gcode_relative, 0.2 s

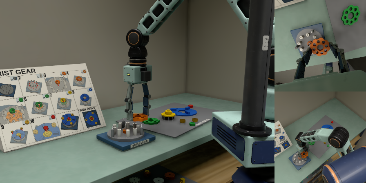R 329 362 99, 0 0 -100, 61 -79 0, 74. Base. Camera -691 492 386, 97 -12 -19, -12 -99 0

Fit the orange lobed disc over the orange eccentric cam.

G91 G1 X-12.2 Y30.2 Z-2.0 A-0.4 B0.0 C-1.8 S68.0
